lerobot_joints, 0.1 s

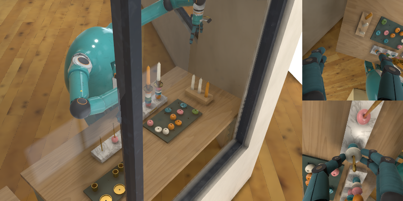R joints 77 77 -80 140 79 -76 -102, 287 -223 111, 0 -1 -100, -100 -6 0, 33, tips 0 -24 146, 12 27 146, -12 25 146. L joints 93 81 -52 89 -76 115 -56, 445 367 394, 0 0 -100, 0 -100 0, 126, tips 0 75 145, 12 -74 147, -12 -74 147. Torso joints 481. Base. Camera 963 -1331 1432, -32 67 -67, 90 44 1
{"right_j1.pos": 77.2, "right_j2.pos": 76.9, "right_j3.pos": -80.1, "right_j4.pos": 140.4, "right_j5.pos": 79.4, "right_j6.pos": -76.3, "right_j7.pos": -101.7, "right_grip.pos": 26, "right_thumb_x.pos": 0.0, "right_thumb_y.pos": -24.4, "right_thumb_z.pos": 145.5, "right_index_x.pos": 11.5, "right_index_y.pos": 27.1, "right_index_z.pos": 146.4, "right_middle_x.pos": -11.5, "right_middle_y.pos": 24.9, "right_middle_z.pos": 146.4, "left_j1.pos": 93.4, "left_j2.pos": 80.7, "left_j3.pos": -52.0, "left_j4.pos": 88.7, "left_j5.pos": -76.4, "left_j6.pos": 114.9, "left_j7.pos": -55.7, "left_grip.pos": 100, "left_thumb_x.pos": 0.0, "left_thumb_y.pos": 75.1, "left_thumb_z.pos": 145.4, "left_index_x.pos": 11.5, "left_index_y.pos": -74.1, "left_index_z.pos": 146.5, "left_middle_x.pos": -11.5, "left_middle_y.pos": -74.1, "left_middle_z.pos": 146.5, "t1.pos": 480.8, "forward.pos": 0.0, "left.pos": 0.0, "turn_left.pos": 0.0}

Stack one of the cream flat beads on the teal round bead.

{"right_j1.pos": 76.5, "right_j2.pos": 76.6, "right_j3.pos": -80.4, "right_j4.pos": 140.2, "right_j5.pos": 78.4, "right_j6.pos": -76.0, "right_j7.pos": -101.5, "right_grip.pos": 15, "right_thumb_x.pos": 0.0, "right_thumb_y.pos": -16.0, "right_thumb_z.pos": 143.1, "right_index_x.pos": 11.5, "right_index_y.pos": 19.6, "right_index_z.pos": 144.6, "right_middle_x.pos": -11.5, "right_middle_y.pos": 17.5, "right_middle_z.pos": 144.6, "left_j1.pos": 93.4, "left_j2.pos": 80.7, "left_j3.pos": -52.1, "left_j4.pos": 88.7, "left_j5.pos": -76.4, "left_j6.pos": 114.9, "left_j7.pos": -55.7, "left_grip.pos": 100, "left_thumb_x.pos": 0.0, "left_thumb_y.pos": 75.1, "left_thumb_z.pos": 145.4, "left_index_x.pos": 11.5, "left_index_y.pos": -74.1, "left_index_z.pos": 146.5, "left_middle_x.pos": -11.5, "left_middle_y.pos": -74.1, "left_middle_z.pos": 146.5, "t1.pos": 480.8, "forward.pos": 0.1, "left.pos": 0.0, "turn_left.pos": 0.0}
